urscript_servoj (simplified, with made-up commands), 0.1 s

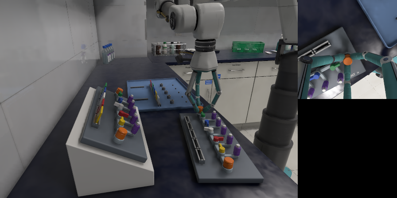R joints 79 47 -95 100 -98 81 68, 458 -171 48, -7 -2 -100, -97 24 6, 13, tips 0 -12 199, 12 7 198, -11 7 198. Torso joints 440. Base. Camera 985 122 326, -64 -67 -38, -72 70 -2
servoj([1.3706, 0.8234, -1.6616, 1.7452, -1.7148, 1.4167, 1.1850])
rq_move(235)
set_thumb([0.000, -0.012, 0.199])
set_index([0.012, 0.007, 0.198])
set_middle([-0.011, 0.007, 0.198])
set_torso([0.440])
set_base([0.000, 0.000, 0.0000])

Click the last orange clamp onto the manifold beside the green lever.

servoj([1.3602, 0.8211, -1.6657, 1.7394, -1.7244, 1.4060, 1.1842])
rq_move(255)
set_thumb([0.000, 0.002, 0.194])
set_index([-0.010, -0.005, 0.189])
set_middle([0.011, -0.006, 0.188])
set_base([0.000, 0.000, 0.0002])
